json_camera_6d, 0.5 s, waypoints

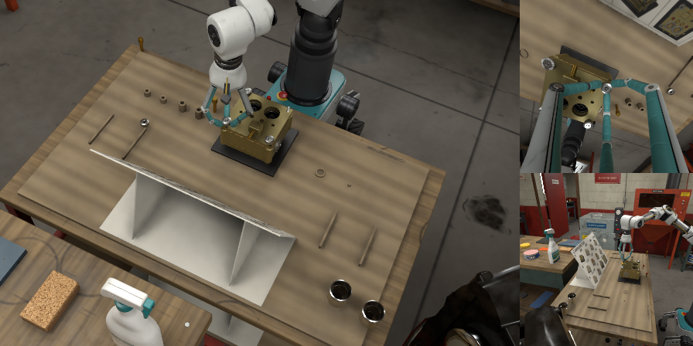R -80 -129 1436, -6 56 83, -85 -46 25, 21, tips 0 -17 198, 15 8 199, -14 9 199. Base. Camera 1250, 7 -56 -83
{"arm": {"position": [-0.080, -0.129, 1.436], "rotation": [-0.522, 0.690, -0.502, -0.851, -0.464, 0.247], "gripper": 0.021, "thumb": [0.000, -0.017, 0.198], "index": [0.015, 0.008, 0.199], "middle": [-0.014, 0.009, 0.199]}, "base": [0.000, 0.000, 0.000]}

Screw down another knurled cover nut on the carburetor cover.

{"arm": {"position": [-0.080, -0.132, 1.432], "rotation": [0.510, 0.733, -0.450, -0.858, 0.394, -0.331], "gripper": 0.023, "thumb": [0.000, -0.018, 0.198], "index": [0.016, 0.009, 0.199], "middle": [-0.016, 0.009, 0.199]}, "base": [0.000, 0.000, 0.000]}
